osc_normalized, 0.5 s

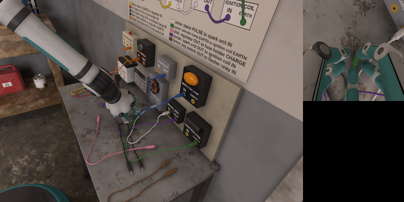R 598 -239 49, 55 10 -83, -8 -98 -17, 25, tips 0 -21 146, 19 -6 146, 12 17 146, -12 16 146, -20 -6 146. Base. Camera 216 -711 553, 59 55 -59, 71 -70 5

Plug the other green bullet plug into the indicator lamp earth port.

[0.023, -0.037, -0.058, -0.032, 0.167, 0.132, 0.68, 0.000, 0.000, 0.000, 0.000, 0.000, 0.000, 0.000, 0.000, 0.000, 0.000, 0.000, 0.000, 0.000, 0.000, 0.000, 0.000, 0.000, 0.000]
